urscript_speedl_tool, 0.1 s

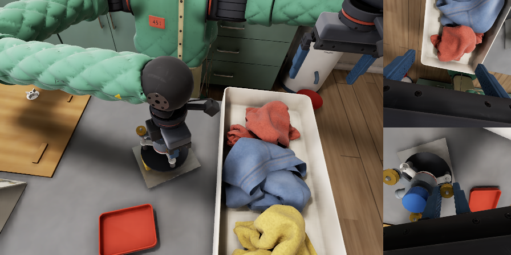R -31 488 280, 0 100 0, 42 0 -91, 22. L 287 338 379, 0 100 0, -99 0 11, 110. Base. Camera 1470, 3 82 57, 100 -3 0

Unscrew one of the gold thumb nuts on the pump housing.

speedl(in_tool([0.000, 0.000, 0.000, -0.01, 0.00, -1.94]), a=5) # right
rq_move(254) # right
speedl(in_tool([0.000, 0.000, 0.000, 0.00, 0.00, 0.00]), a=5) # left
rq_move(0) # left
set_base([0.000, 0.000, 0.00])
